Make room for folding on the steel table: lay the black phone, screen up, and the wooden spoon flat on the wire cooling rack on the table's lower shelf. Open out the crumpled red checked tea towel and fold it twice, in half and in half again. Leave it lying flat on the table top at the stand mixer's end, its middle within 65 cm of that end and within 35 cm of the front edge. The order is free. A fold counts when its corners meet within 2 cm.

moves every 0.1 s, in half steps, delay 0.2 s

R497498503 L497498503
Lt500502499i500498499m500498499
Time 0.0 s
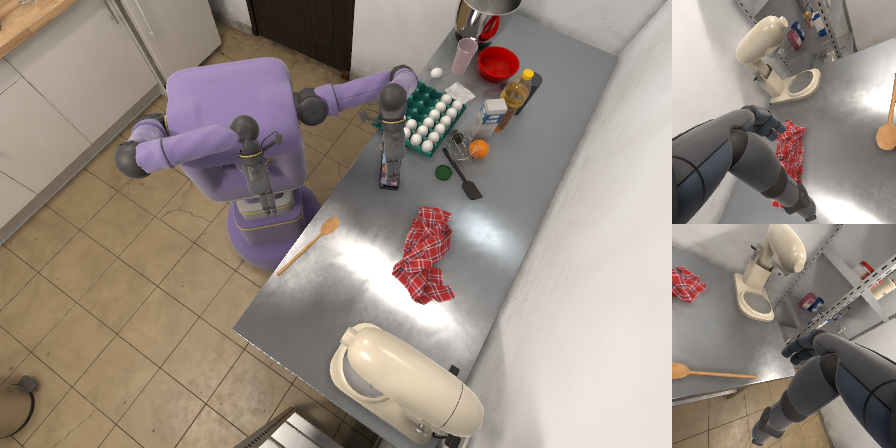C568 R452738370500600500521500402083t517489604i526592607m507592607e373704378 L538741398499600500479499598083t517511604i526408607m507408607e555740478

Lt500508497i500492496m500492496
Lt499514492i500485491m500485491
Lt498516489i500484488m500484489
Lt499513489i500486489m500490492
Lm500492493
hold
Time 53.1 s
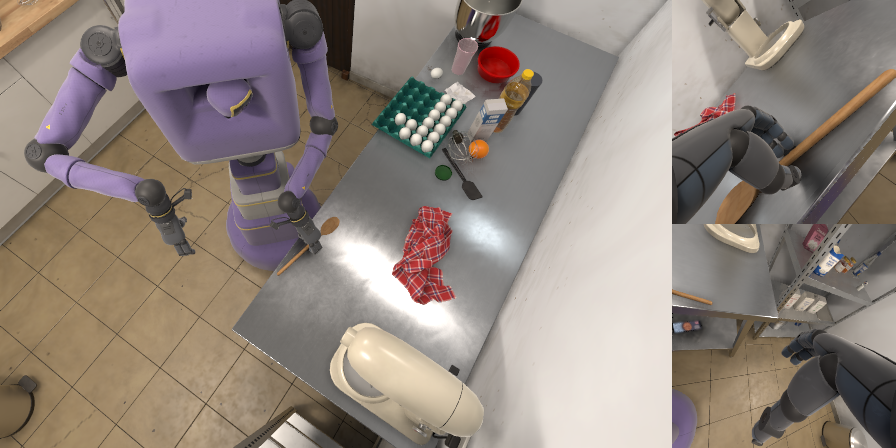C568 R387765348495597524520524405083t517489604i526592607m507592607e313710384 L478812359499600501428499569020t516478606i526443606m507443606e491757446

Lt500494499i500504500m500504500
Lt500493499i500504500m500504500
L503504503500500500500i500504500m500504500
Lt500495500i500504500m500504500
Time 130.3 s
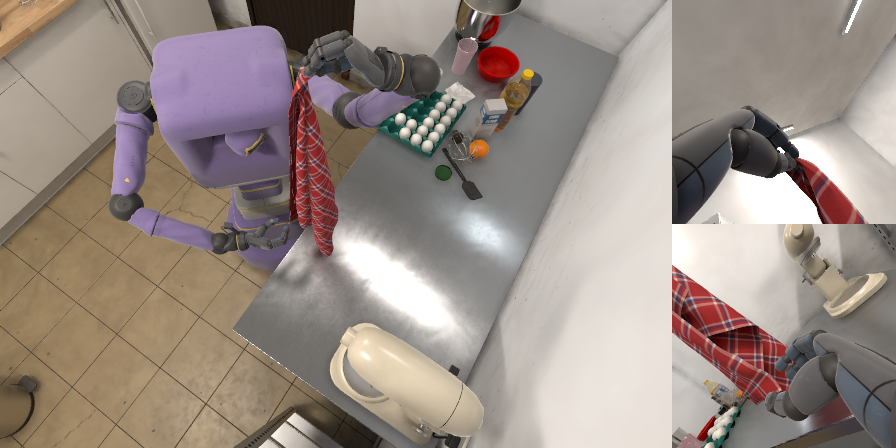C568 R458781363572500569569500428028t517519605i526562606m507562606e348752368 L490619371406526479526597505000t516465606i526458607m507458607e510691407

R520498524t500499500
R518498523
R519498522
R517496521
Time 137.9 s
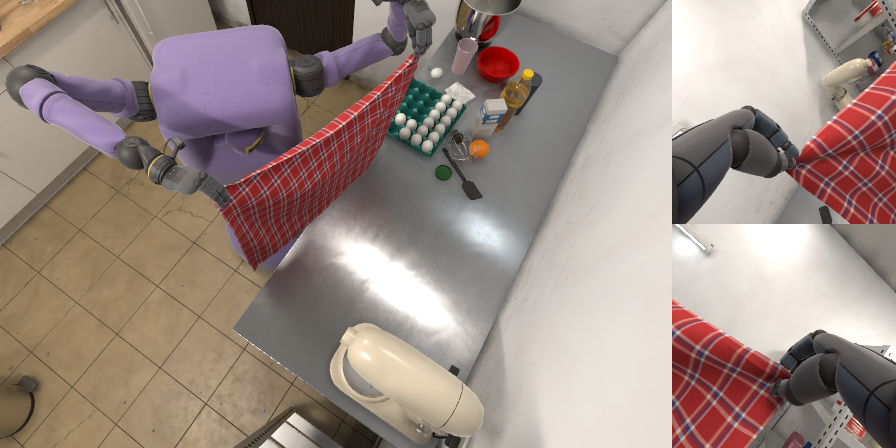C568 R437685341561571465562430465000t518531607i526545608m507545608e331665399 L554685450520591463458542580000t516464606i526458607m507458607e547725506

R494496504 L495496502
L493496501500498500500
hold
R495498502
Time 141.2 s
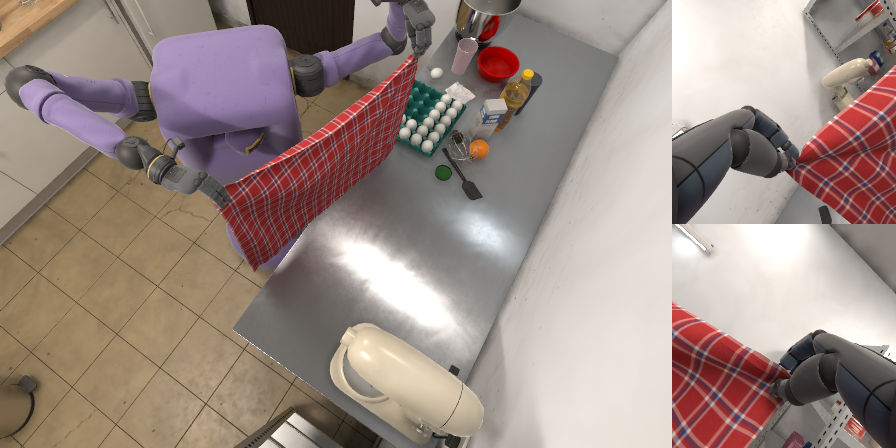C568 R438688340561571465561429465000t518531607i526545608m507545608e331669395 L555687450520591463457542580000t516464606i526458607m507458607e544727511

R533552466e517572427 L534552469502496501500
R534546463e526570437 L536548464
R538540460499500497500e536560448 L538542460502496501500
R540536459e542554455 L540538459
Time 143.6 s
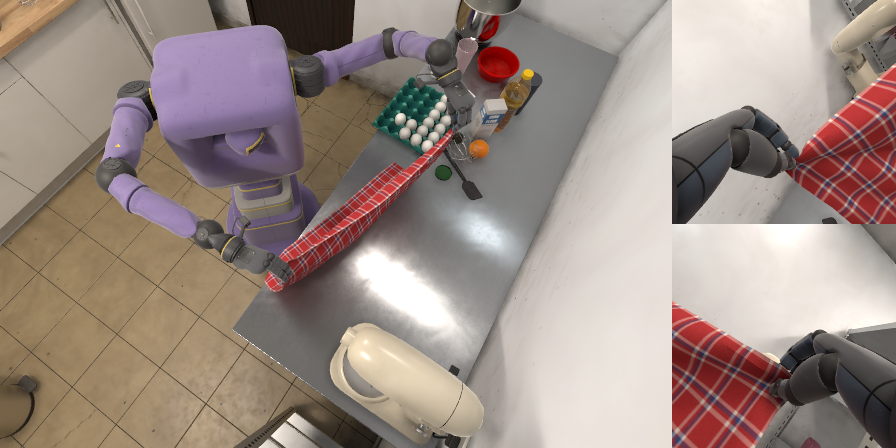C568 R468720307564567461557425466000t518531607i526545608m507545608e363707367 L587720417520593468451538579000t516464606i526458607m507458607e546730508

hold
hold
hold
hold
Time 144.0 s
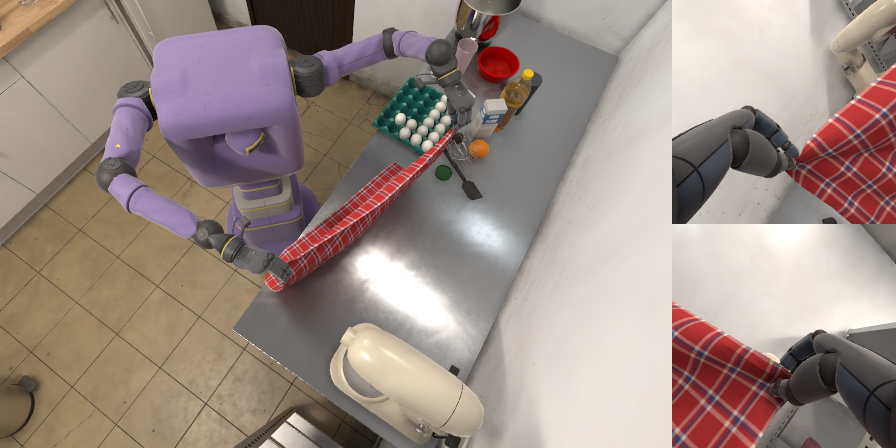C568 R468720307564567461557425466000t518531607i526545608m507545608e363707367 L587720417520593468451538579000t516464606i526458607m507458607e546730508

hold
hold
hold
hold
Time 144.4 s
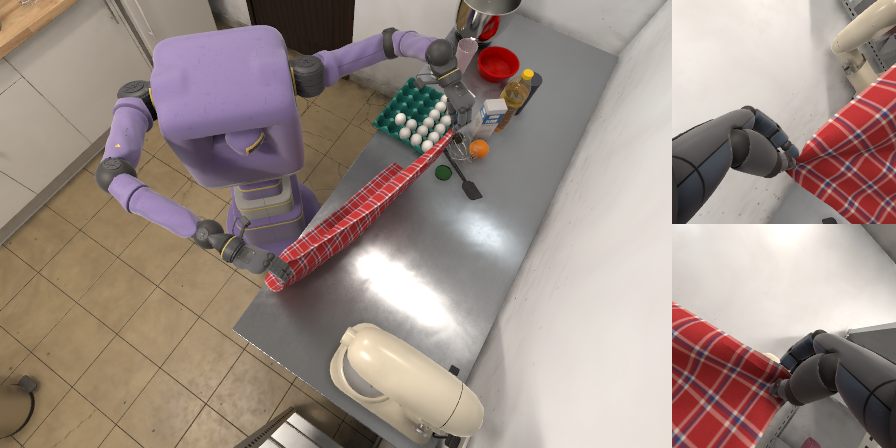C568 R468720307564567461557425466000t518531607i526545608m507545608e363707367 L587720417520593468451538579000t516464606i526458607m507458607e546730508

hold
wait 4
R497496503 L497494503
Re505496502 Le505508489
L497494501
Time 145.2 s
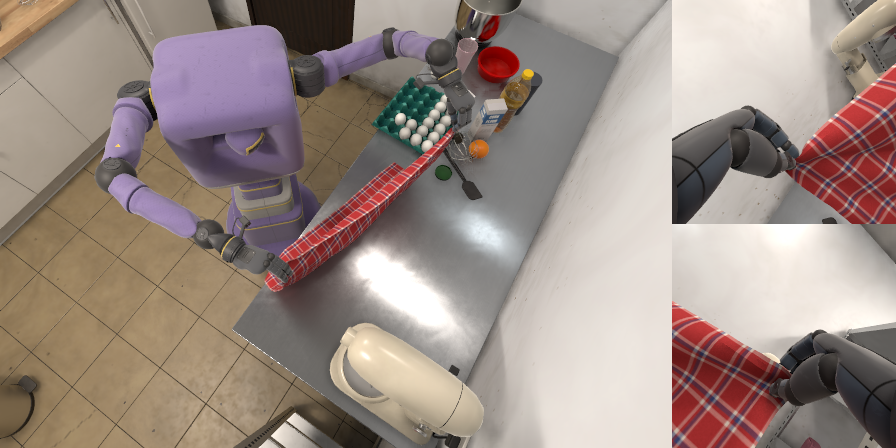C568 R468720307564567461557425466000t518531607i526545608m507545608e363707367 L587720417520593468451538579000t516464606i526458607m507458607e546730508

Re505498502 Le508518482
R497492503500500500500e506496505 Le510522478
Re506500505 Le511528476
Re507498508 L497494503e512528473
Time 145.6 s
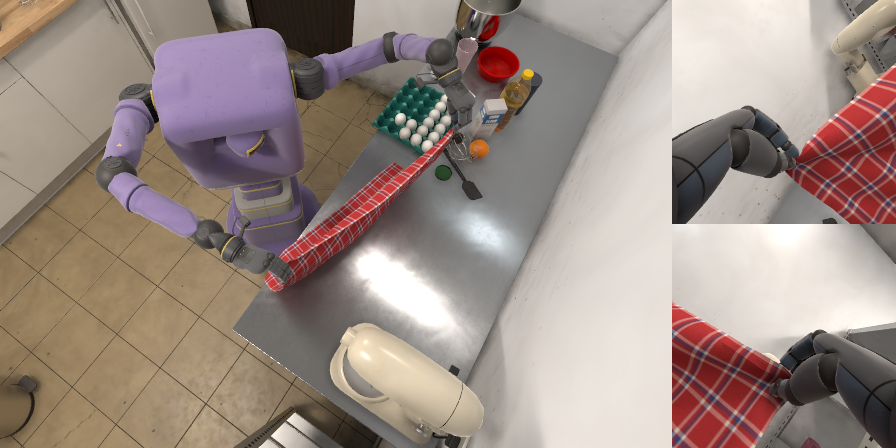C568 R469720307564567462557425466000t518531607i526545608m507545608e363707368 L587720417520593468451538578000t516464606i526458607m507458607e547734505

R495492502e507498508 L497492503500500500500e513528471
Re509500509 Le512530468
Re510498511 Le513530466
R497498503e512500512 L497496503500500500500e514530465
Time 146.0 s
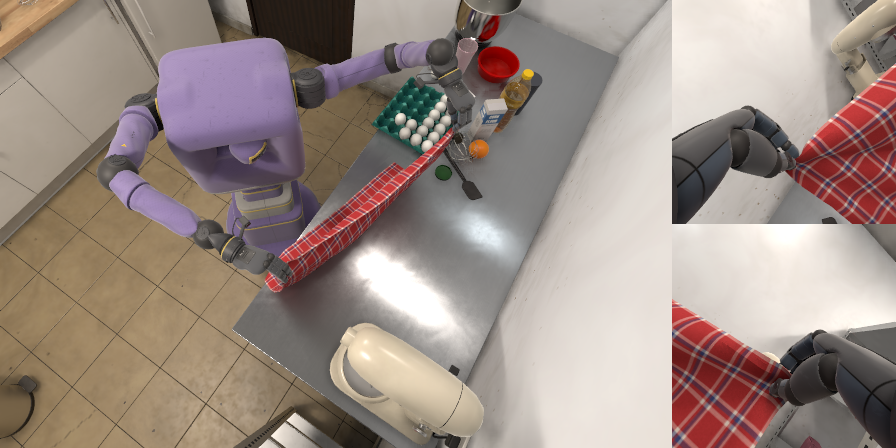C568 R468719307564567462557425466000t518531607i526545608m507545608e364706369 L587719417520593468451538579000t516464606i526458607m507458607e550740500

Re513500515 Le513530462
Re515500515 Le514532458
R495496502e517502516 L496498500e515530456
Re517502516 Le512524459
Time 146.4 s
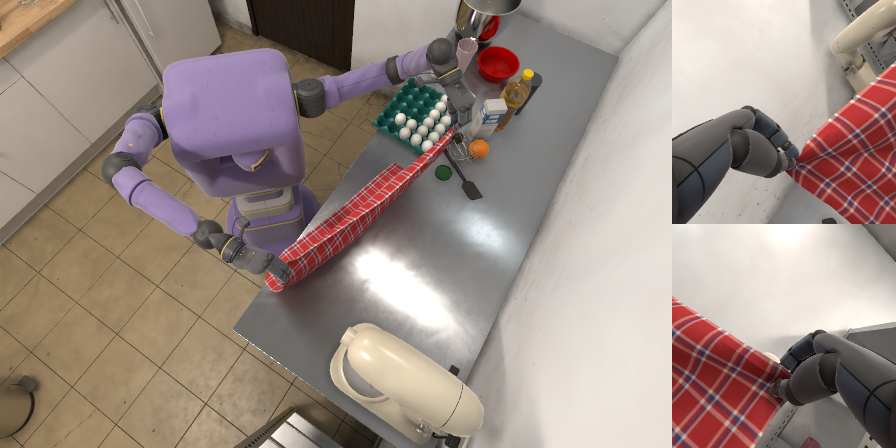C568 R468720307564567462557426466000t518531607i526545608m507545608e366707372 L587720417520593468451537579000t516464606i526458607m507458607e552747492

R495500502500502500500e514504513 Le510520463
Re513504510 Le509516469
R497500503 L497498501e507512475
Le506508483
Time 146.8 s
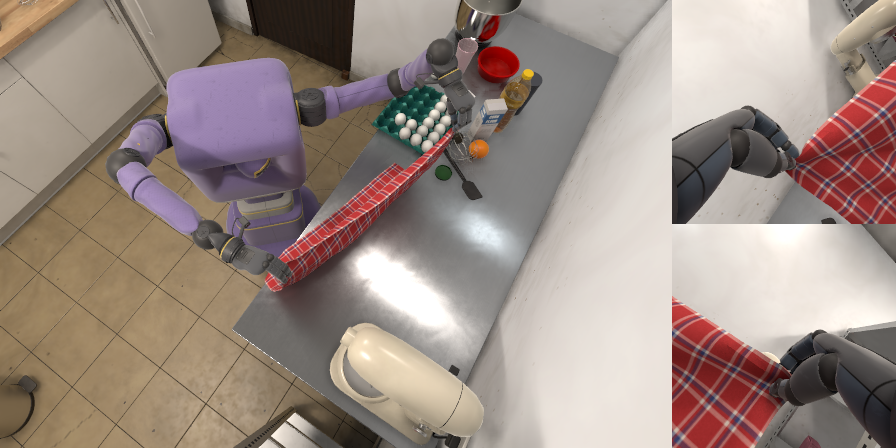C568 R468720307564567462557425465000t518531607i526545608m507545608e368707375 L587719417520593468451538579000t516464606i526458607m507458607e555752484

hold
L497496503
hold
hold
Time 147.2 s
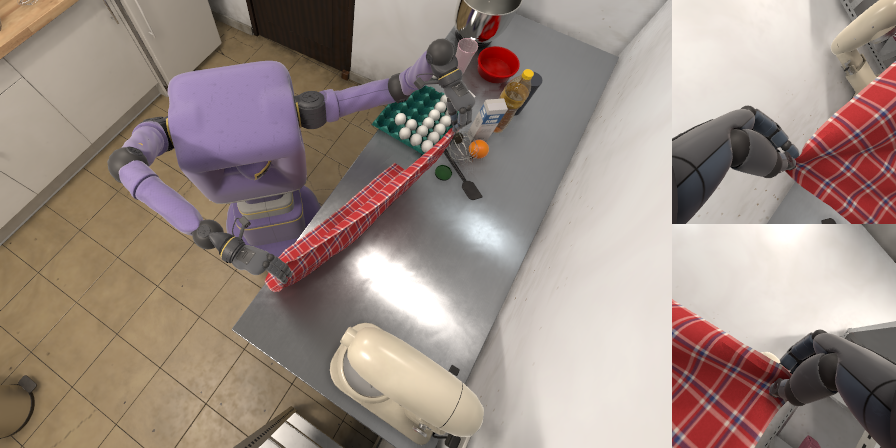C568 R468720307564567461557425466000t518531607i526545608m507545608e368707376 L587719417520593468451538578000t516464606i526458607m507458607e555753482

hold
hold
hold
hold
hold
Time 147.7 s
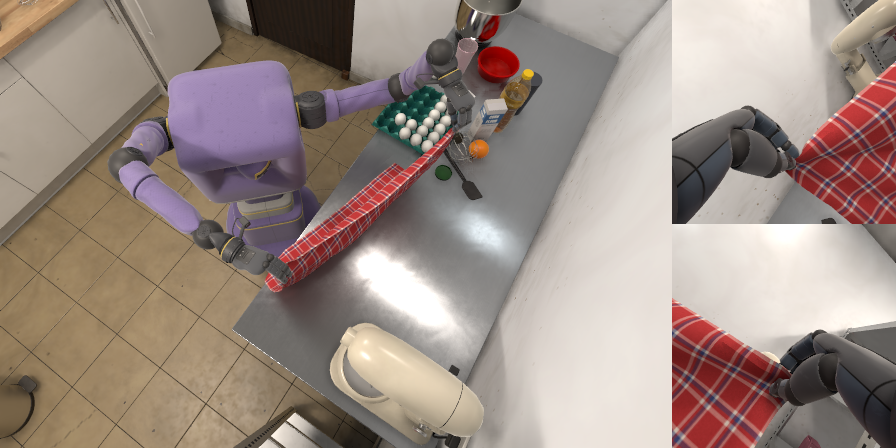C568 R468720307564567462557425465000t518531607i526545608m507545608e368707376 L587720417520593468451538578000t516464606i526458607m507458607e555753482

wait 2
R509496489498504499500 L509494489
R525494474497508497500 L525490474
R538494464496510494500 L535488461500498500500
R540496461494512493500e570544494 L537490457
R539504463494512493500e566558490 L536500459498496499500
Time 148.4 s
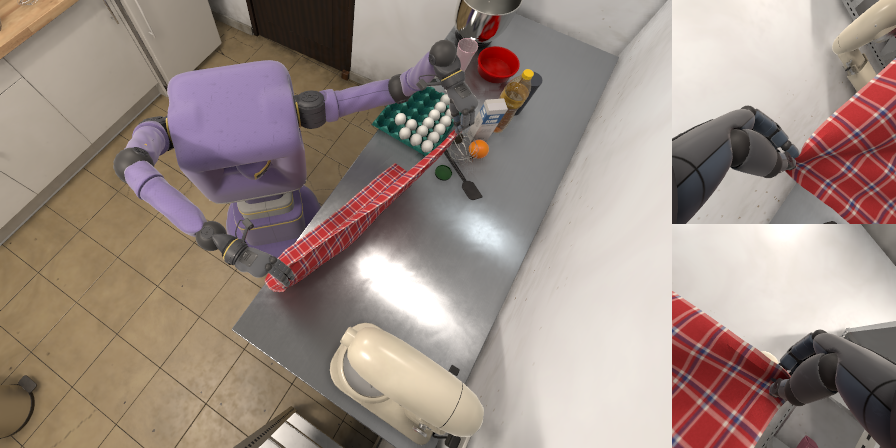C568 R472719303563565459555424464000t518531607i526545608m507545608e377710375 L591719413520593468451538578000t516464606i526458607m507458607e557751476

R535518465494512493500 L534512463
R530534472493512492500 L529528469499496497500
R525550478493510492500 L524542476499496497500
R519558482494506493500 L517550481499496497500
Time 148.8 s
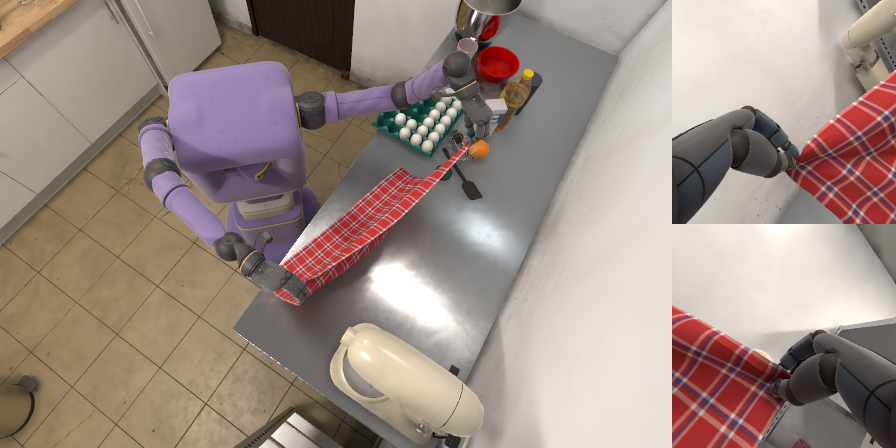C568 R481722294562561450548420463000t518531607i526545608m507545608e389723373 L599720404520592468449538577000t516464606i526458607m507458607e557750472

R515558487496504494500 L514552484
R510558493496504494500 L511554490496498498500
R504558495496502494500 L507556494496496498500
R500558496496500494500 L503556497
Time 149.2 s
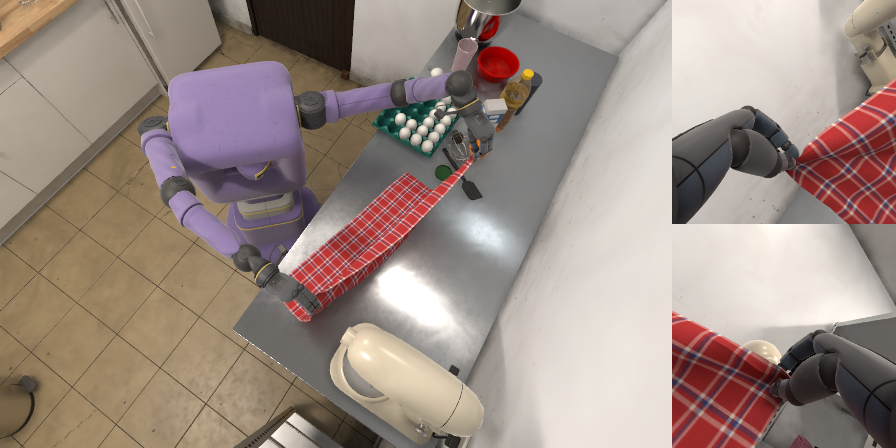C568 R486735289562556445543417463000t517531607i526545608m507545608e391739367 L603732399522592468448539576000t516464606i526458607m507458607e556753480

R501556498 L502556496498496499500
R500550500499500497500 L500550500497496497500
R498538504 L497540501497496497500
R496522505498500499500 L497522503
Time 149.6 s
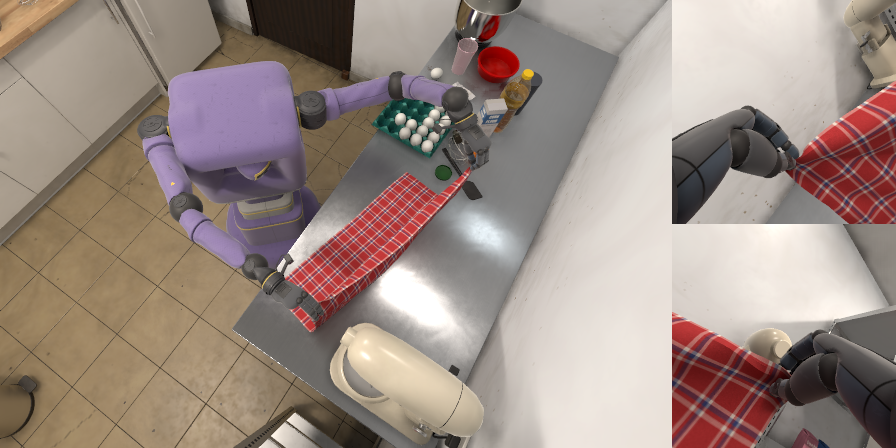C568 R487748287563554444540416464000t517531607i526545608m507545608e392754365 L605745397524591467446541574000t516464606i526458607m507458607e553753488

hold
hold
hold
hold
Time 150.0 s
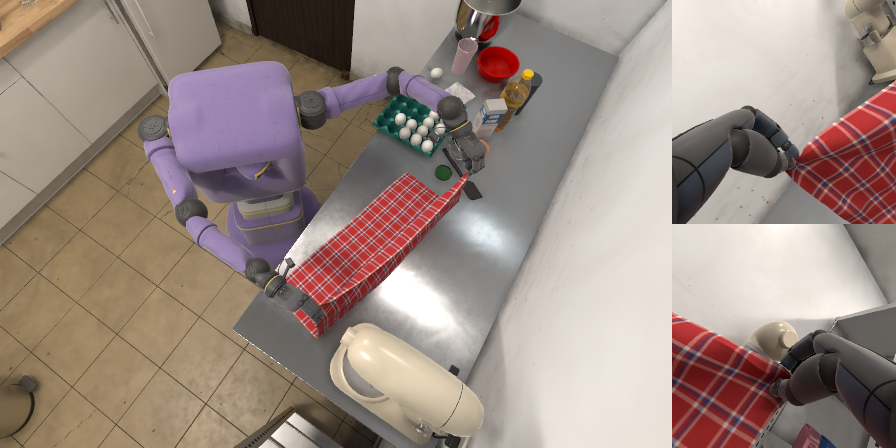C568 R487753287563553444540415465000t517531607i526545608m507545608e392758365 L605750398525591466446542573000t516464606i526458607m507458607e553753490

hold
L497496501
L498496499
hold
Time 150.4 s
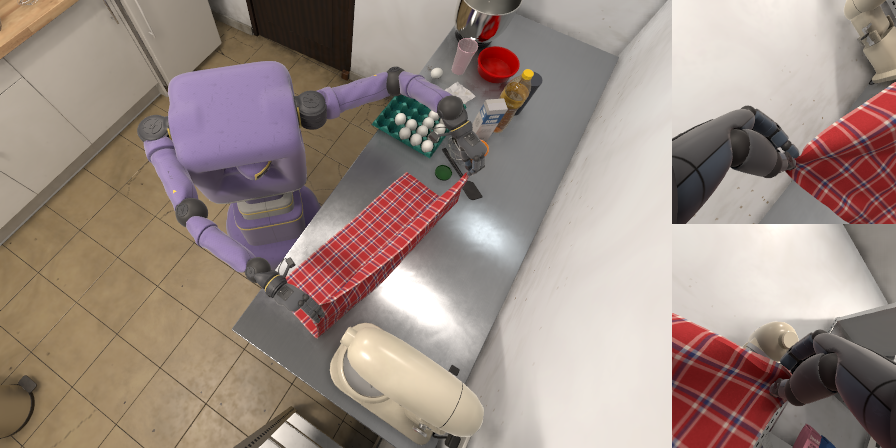C568 R487753287563553444540415465000t517531607i526545608m507545608e392758365 L605750398525591466446542573000t516464606i526458607m507458607e553753490

hold
hold
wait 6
R490516502502498501500 L492514503500498500500
R484534502504496502500 L485534504
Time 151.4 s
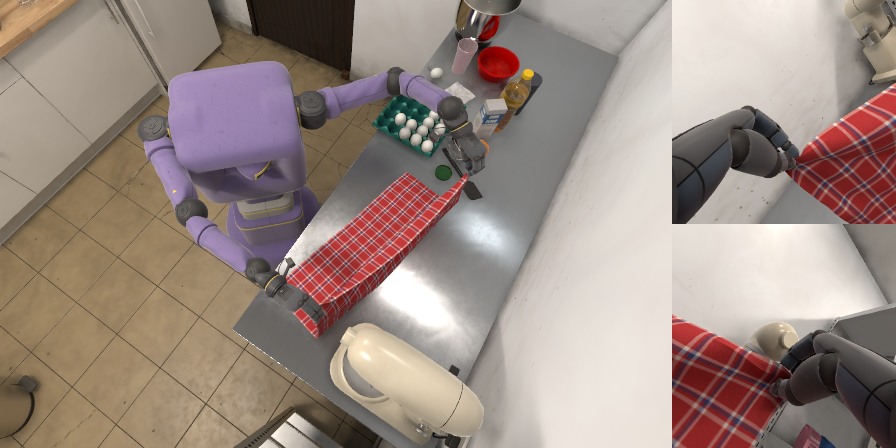C568 R487753287563553444540415465000t517531607i526545608m507545608e392758365 L605750397525591466446542573000t516464606i526458607m507458607e553753490

R476544505505496504500 L480544506
R474544510506494507500 L477546512
R472546518506494507500 L473546521e483504534
R471542524506496507500 L471544526502500501500e483508534
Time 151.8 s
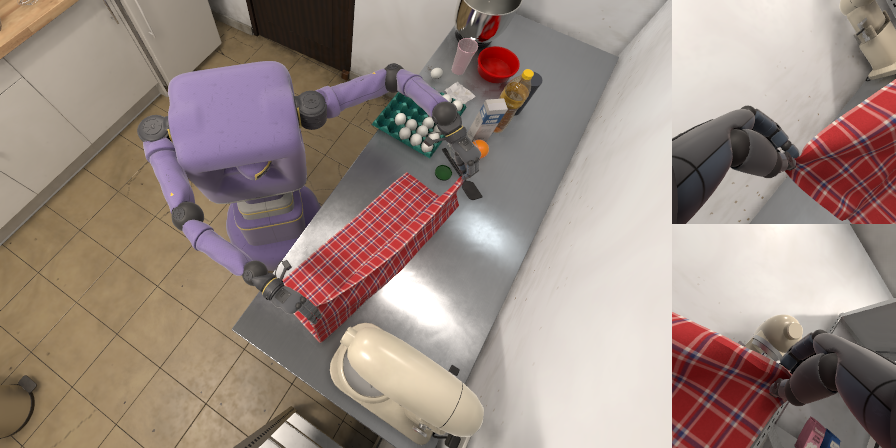C568 R484762288563557448544418464000t517531607i526545608m507545608e386762363 L601759398525591467445542572000t516464606i526458607m507458607e550753496

R470542528506496507500e456534491 L469540530
R469536530506496507500e458532492 L468538532503500503500
R468540532507496508500e458530492 L468538532
R468536532506496507500e457522494 L468536532
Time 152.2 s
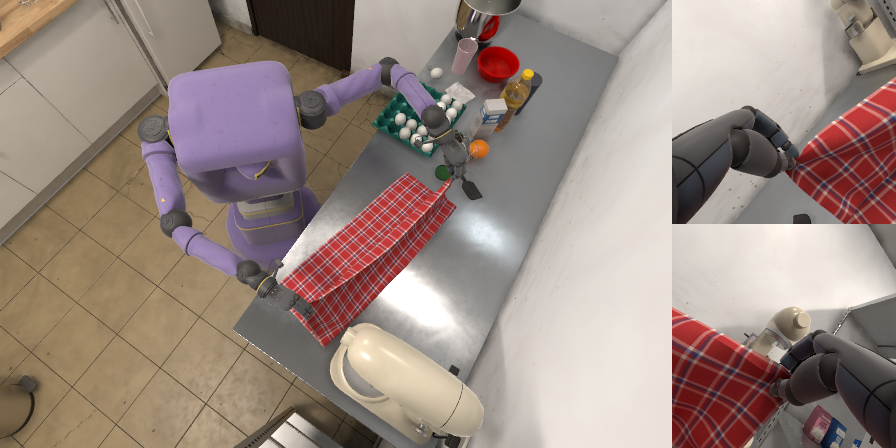C568 R478771293562562452549422462000t517531607i526545608m507545608e375770360 L595769404524592468445540573000t516464606i526458607m507458607e545754504

R468536532506496507500 L467536534502500501500
R467536534506498507500 L467536534504500502500
R468538532506498507500 L468538532
R468538532506498507500 L468538532501500503500
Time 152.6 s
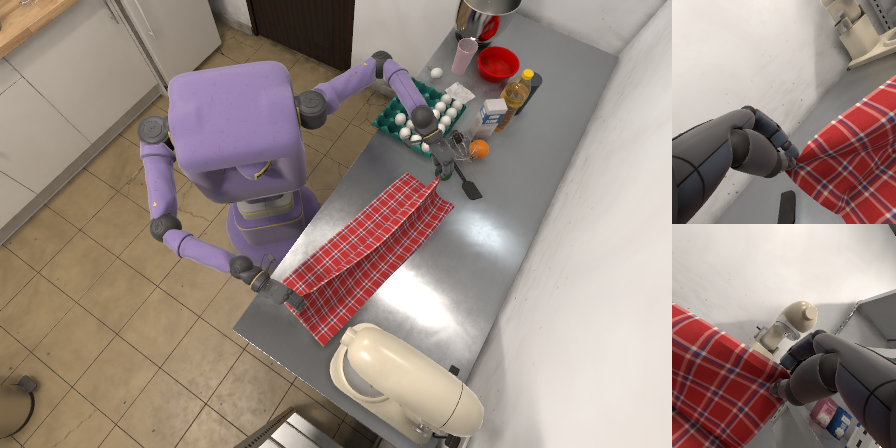C568 R471780300559568456554426459000t517531607i526545608m507545608e366775359 L589777411523592469444538574000t516464606i526458607m507458607e540755512

R469538530507498510500 L468538532503500503500
R471540531507498510500 L469540530
R472542529507500510500 L470542528504500502500
R472542529507500510500 L472542529
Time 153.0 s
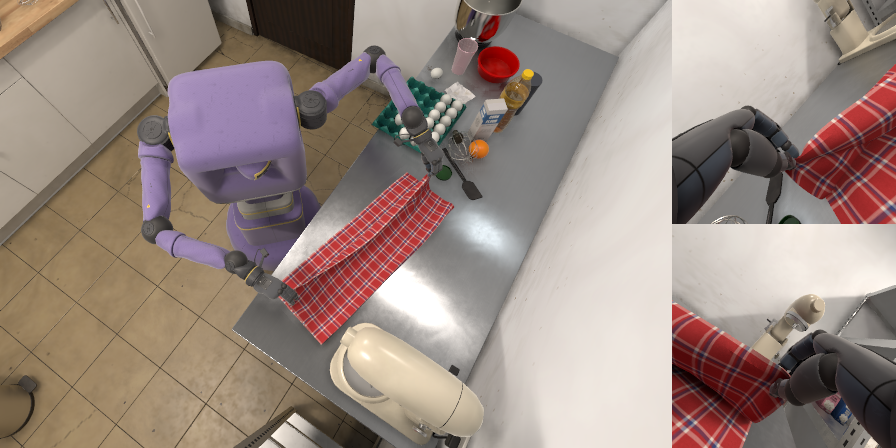C568 R465789306555573460559432457000t517531607i526545608m507545608e358779359 L583787417522593471444537574000t516464606i526458607m507458607e533756519

R475536526506498507500 L475538526503500503500
R477534522506500507500 L477532522e483516514
R487518514 L485518513e490516508
R493504506 L493504506e500506500
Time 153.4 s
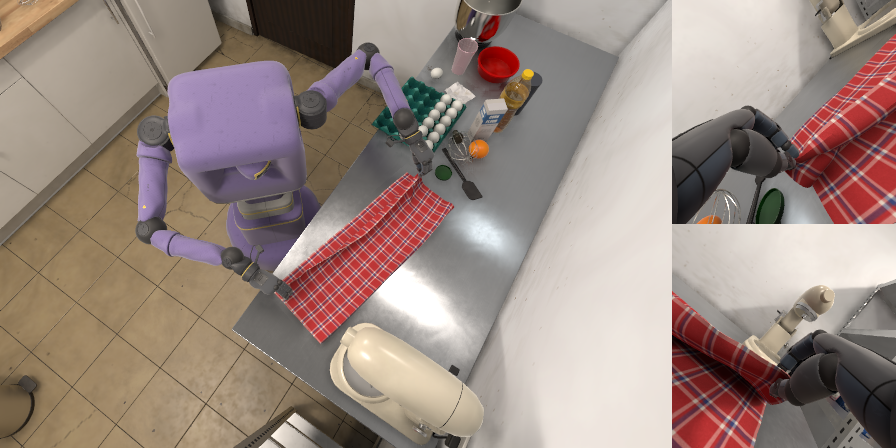C568 R460798312551578463563437454000t517531607i526545608m507545608e352782360 L577795423520594473443534575000t516464606i526458607m507458607e529758523

Le503498497
hold
hold
hold
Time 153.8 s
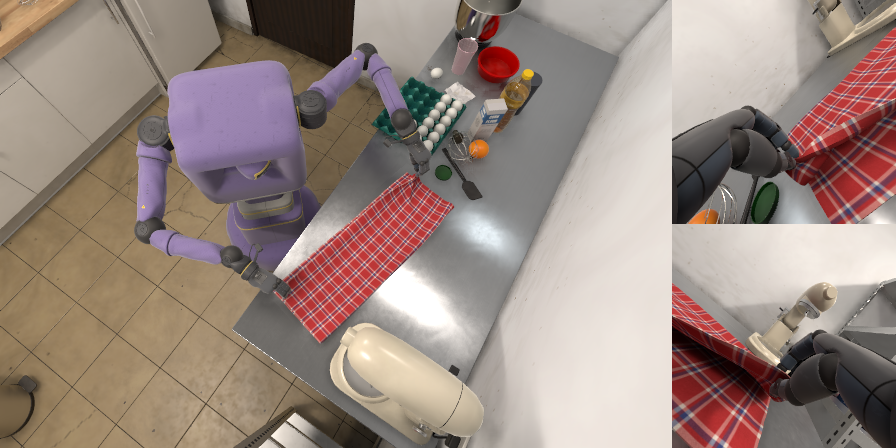C568 R459799312550579464563438454000t517531607i526545608m507545608e351783360 L577797423520594473443534575000t516464606i526458607m507458607e528758523

hold
R499496502 L498498504
R500496500
hold
hold
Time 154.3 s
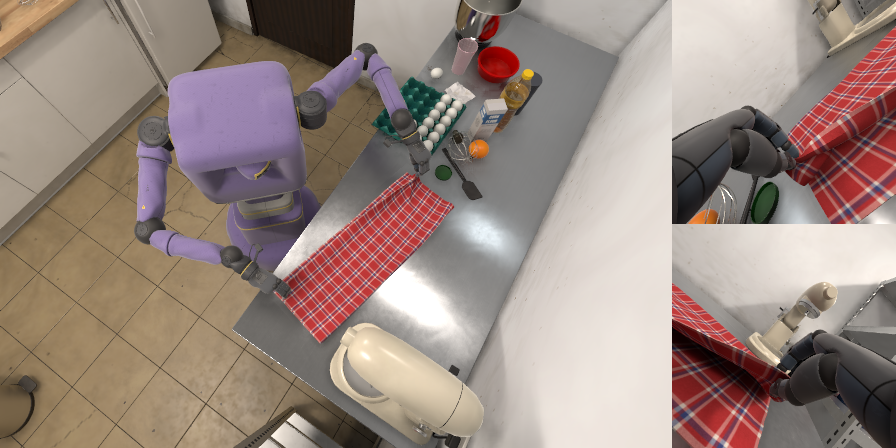C568 R460799312550579464563438454000t517531607i526545608m507545608e352782360 L577797423520594473443534575000t516464606i526458607m507458607e528758523

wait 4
L499496502
hold
R505484494499500497500 L509484491
R514466484496500494500 L521466479499498497500
R521452477493498492500 L532452468
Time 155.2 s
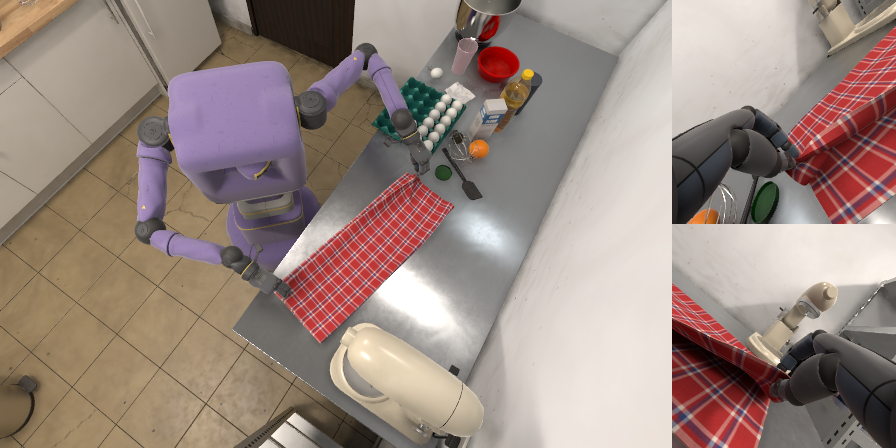C568 R460798311551578463563438454000t517531607i526545608m507545608e352782360 L578796423520594473443534575000t516464606i526458607m507458607e529758522

R523448473493498490500 L539444463497500497500
R525446474493500490500 L540440459
R525444474492502490500 L539440458497500497500e542496455
R525444474492502490500 L539442458497500497500e541500453
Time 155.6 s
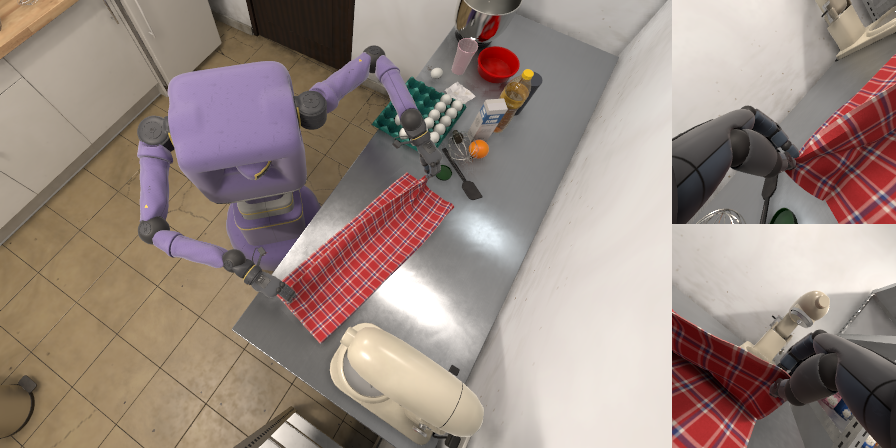C568 R466788306556573460559432457000t518531607i526545608m507545608e358777359 L586785414522593471444536574000t516464606i526458607m507458607e537755515

R525446474493502490500 L540440459497498497500e540500450
R527446473493502490500 L539440458497498497500
R527446473492504490500 L539440458495500496500
R526448472492504490500 L540442459
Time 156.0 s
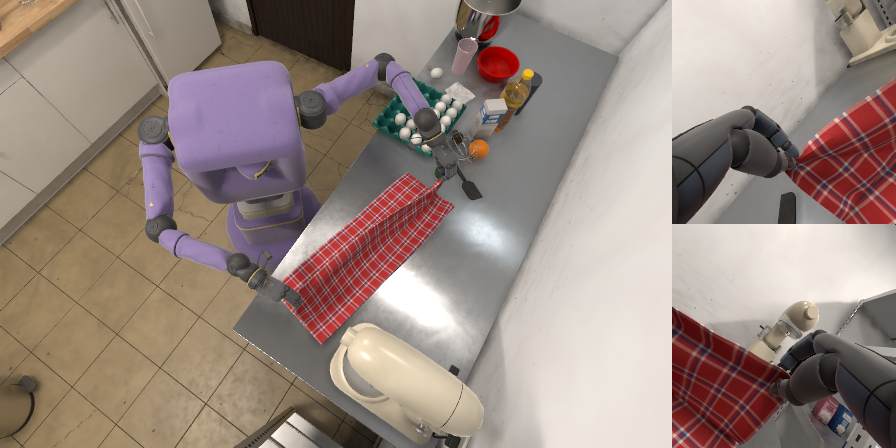C568 R472776299560567456554425461000t518531607i526545608m507545608e366772359 L595773405524592470444538573000t516464606i526458607m507458607e545754505

R526448472493504490500 L539442458497500497500
R525450474493504490500 L534446463497498497500
R522454479493504492500 L529454469497498497500
R505480494497502497500 L509480489
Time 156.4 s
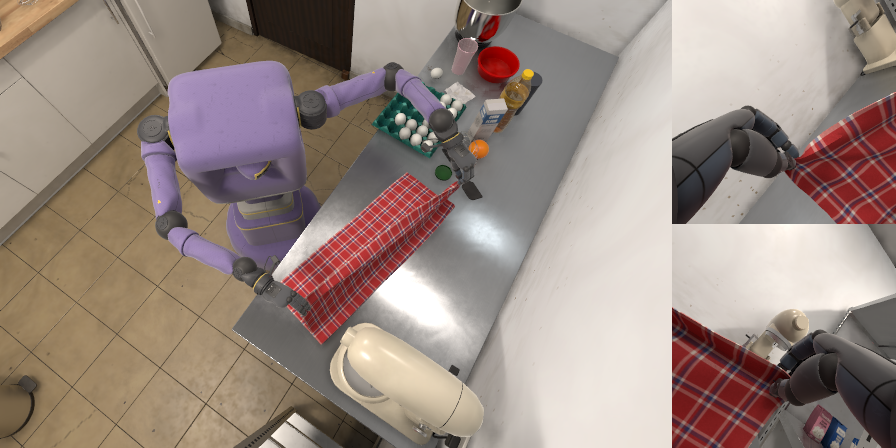C568 R479766292563560451547420463000t517531607i526545608m507545608e377768360 L604761395525591468445541573000t516464606i526458607m507458607e552754493

R489508510502500501500e494518499 L488510512
R475530522505498504500e473534497 L472526529500500500500
R473534527504498506500e467530496 L467534534
R473534527504498506500 L467536534502500501500
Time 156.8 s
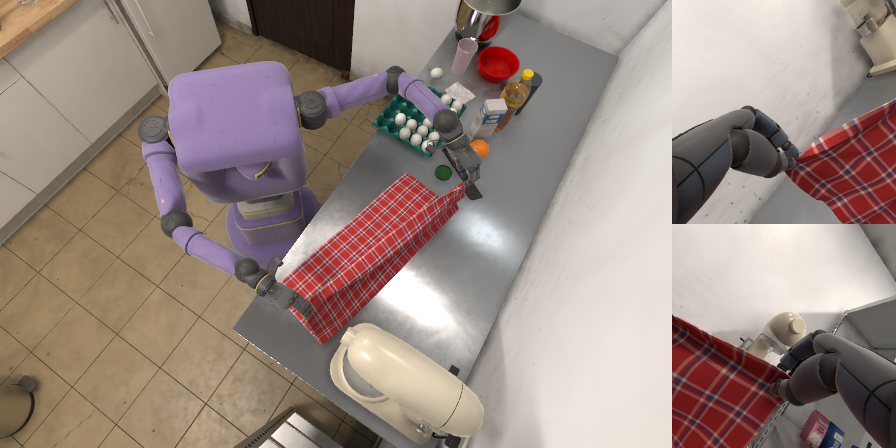C568 R478766293563560451547420463000t517531607i526545608m507545608e376770360 L603762396526591467445542572000t516464606i526458607m507458607e551754494

R473536527506498507500 L467538534
R473536527506498507500 L467538534503500503500
R473534527504496506500 L467536534e478504534
R473534527504496506500 L467536534e480510530
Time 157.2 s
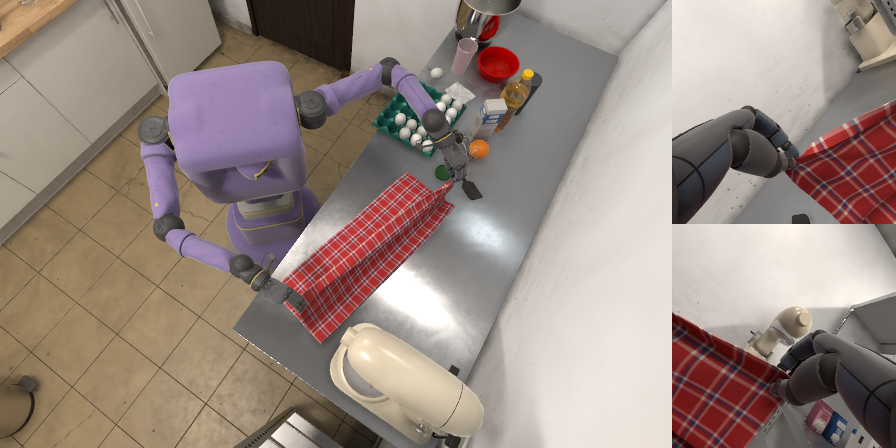C568 R473774299560565454552424461000t518531607i526545608m507545608e368775359 L596771403525592468444540573000t516464606i526458607m507458607e546753503

R473534527506498507500 L467536534502500501500
R474532528506498507500 L467536534504500502500
R475534526506498507500 L468538532503500503500
R475532522506498507500 L470536528
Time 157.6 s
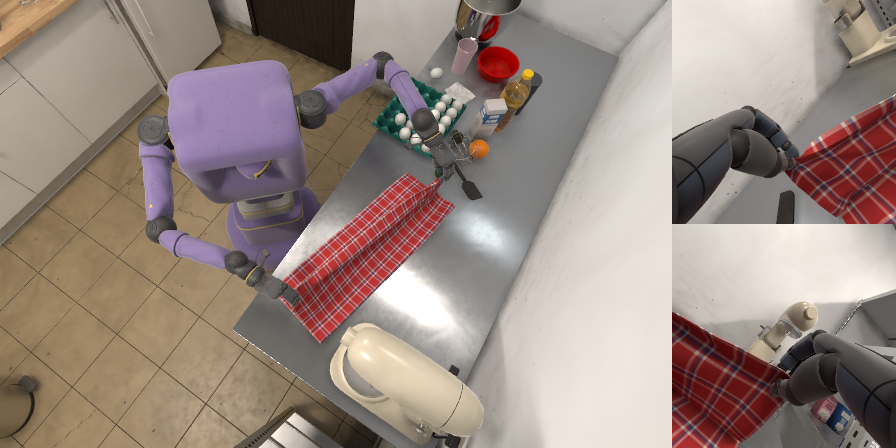C568 R467782304558569457556428459000t518531607i526545608m507545608e361779360 L590780410524592470444538573000t516464606i526458607m507458607e540755511

R477532522506500507500 L472534529502500501500
R477530522504500506500 L473534527504500502500
R478530521504498506500 L473534527
R479532521506498507500 L474536528501500503500
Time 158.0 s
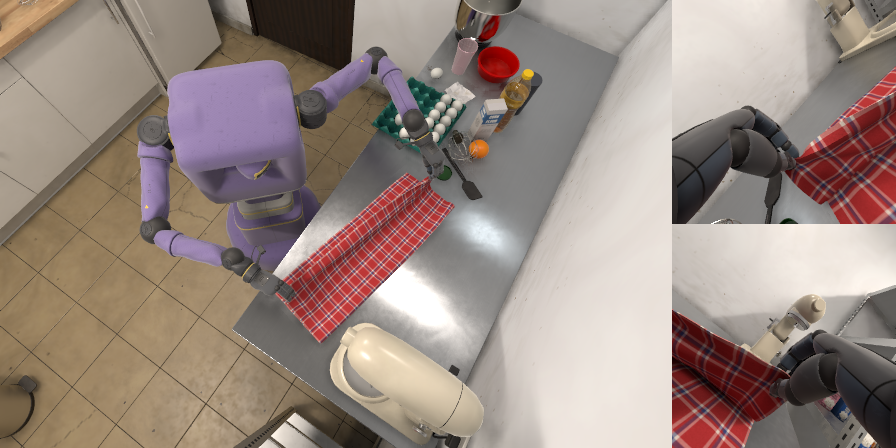C568 R463790309555574460560432457000t518531607i526545608m507545608e355782361 L584788416523593471444536574000t516464606i526458607m507458607e535755517

R479530521506500507500 L474534528501500503500
R480530520504500506500 L475534526
R481528518504500506500 L477532522502500501500
R487516514 L483520514
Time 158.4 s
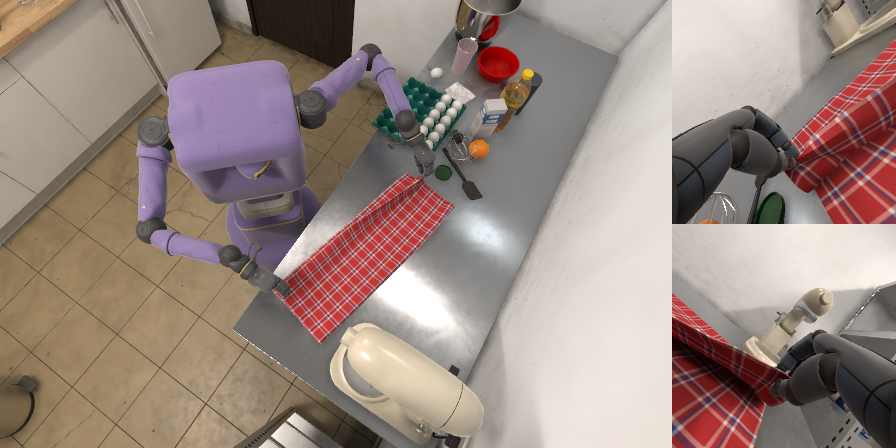C568 R458797313551578463563437455000t518531607i526545608m507545608e351785362 L579796421521594472443535574000t516464606i526458607m507458607e530757522

R493504506502500501500
hold
L499496502
hold
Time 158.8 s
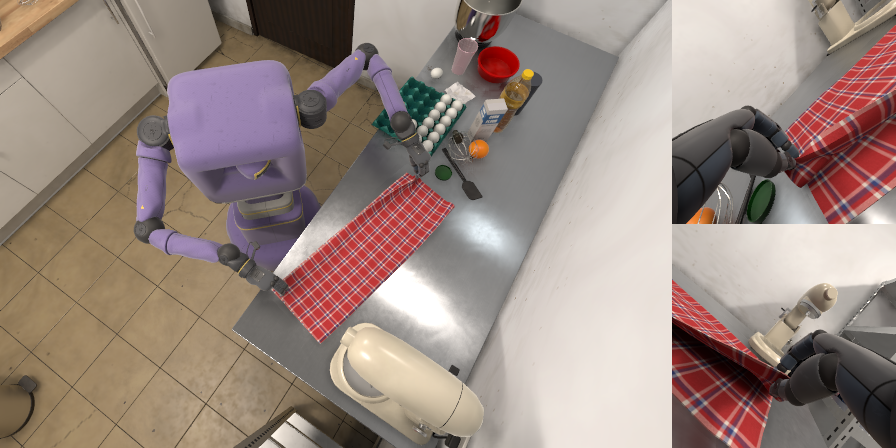C568 R457800315550579464564439454000t518531607i526545608m507545608e349786362 L577799423521594473443535575000t516464606i526458607m507458607e529758523

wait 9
R506482492497500497500 L509482491e515502487
R516466483496500494500 L521466477e529498476
R524454476494500493500 L533452465499500497500
R527450473495500491500 L540444459
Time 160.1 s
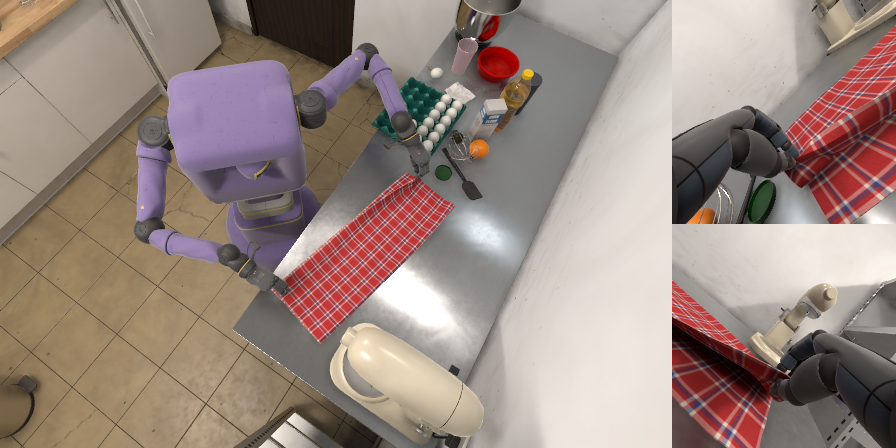C568 R458798313551578463563437455000t518531607i526545608m507545608e351784362 L579797421521594473443535575000t516464606i526458607m507458607e531757521

R526450470493502490500 L542438455497500497500
R526448470493502490500 L543436453
R526448472493502492500 L543438453
R527448473493502492500 L543438453496500498500e540500445
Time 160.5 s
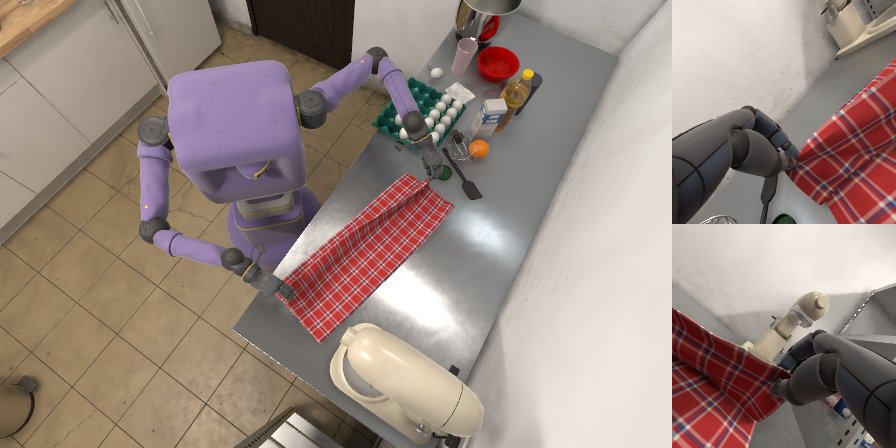C568 R465788307555573460559432457000t518531607i526545608m507545608e359780360 L588786412522593471444536575000t516464606i526458607m507458607e540754512

R527448473493502490500 L545440454e540506441
R528448471493502490500 L545440454497498497500
R527446473493502490500 L543438453495498496500
R527450475493504490500 L543440453
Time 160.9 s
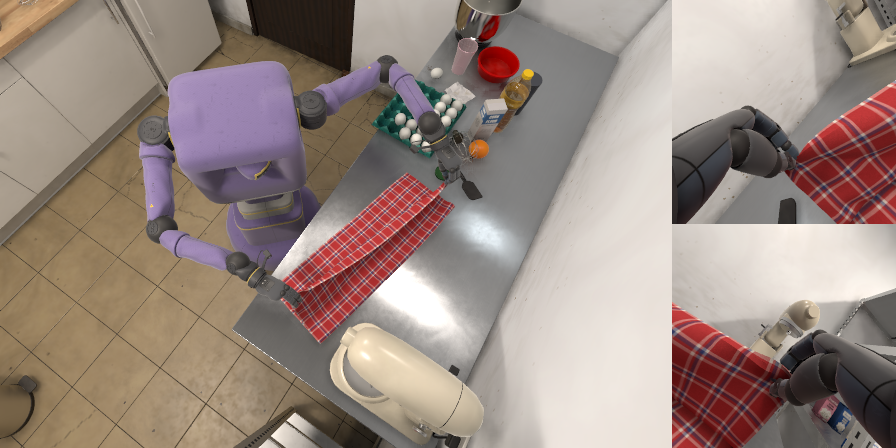C568 R471777300559567456554426460000t518531607i526545608m507545608e367774359 L598773401522593470444538574000t516464606i526458607m507458607e548754500

R527448473493504492500 L544442452497500497500
R527448473493504492500 L541444453
R524452476493504492500 L535450461497500497500
R517462481494504493500 L523462473
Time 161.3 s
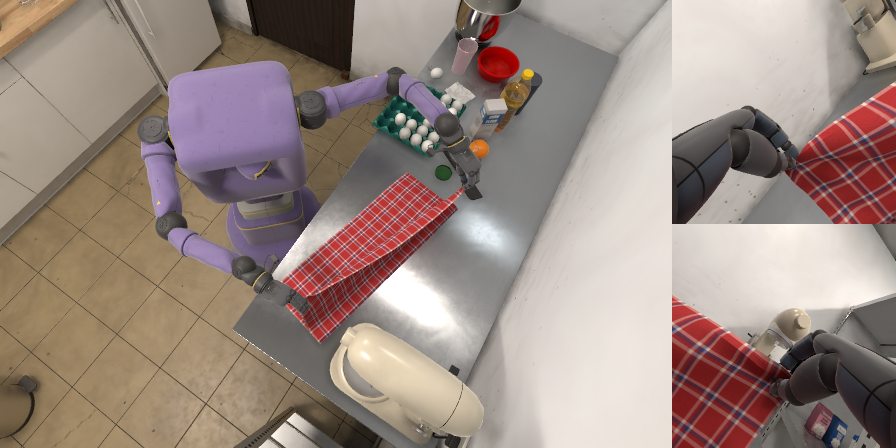C568 R478766293562561451549421462000t518531607i526545608m507545608e377768360 L608761390524592468445540573000t516464606i526458607m507458607e555754485

R501486498499502497500 L500488500
R485514515502498501500 L477512522
R472530523503498503500 L463524538
R471536524505498504500 L459530543
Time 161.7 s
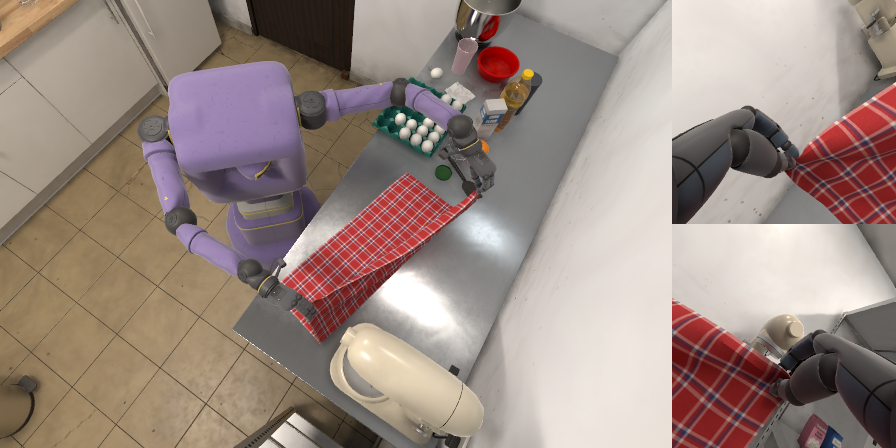C568 R481762290563559449546419463000t518531607i526545608m507545608e380767361 L611757387525591467445541573000t516464606i526458607m507458607e555754482

R473538525505498504500 L460534546502500501500
R474536528504498506500 L461536544e476502553
R473534527504498506500 L460536541501500503500e476504548
R473534527506498507500 L460536539501500503500e475504546
